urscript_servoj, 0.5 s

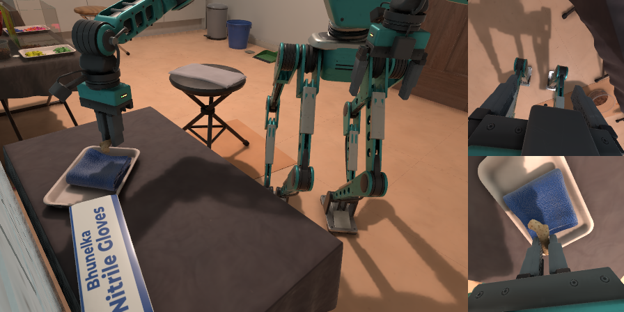R joints 22 57 -20 59 -119 78 4, 411 -569 76, 3 0 -100, -34 -94 -1, 14. L joints 67 15 -83 107 69 -97 90, 347 -8 204, 0 0 -100, 0 -100 0, 94. Torso joints 15. Camera 976 -285 432, -83 -2 -56, -6 100 5
servoj([0.3893, 0.9885, -0.3528, 1.0345, -2.0778, 1.3601, 0.0778]) # right
rq_move(216) # right
servoj([1.1684, 0.2591, -1.4557, 1.8669, 1.1990, -1.6874, 1.5642]) # left
rq_move(0) # left
set_torso([0.015])

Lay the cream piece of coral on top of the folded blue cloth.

servoj([0.6374, 0.8555, -0.4396, 0.6973, -2.1702, 1.3104, -0.0711]) # right
rq_move(224) # right
servoj([1.1682, 0.2588, -1.4558, 1.8660, 1.1993, -1.6870, 1.5635]) # left
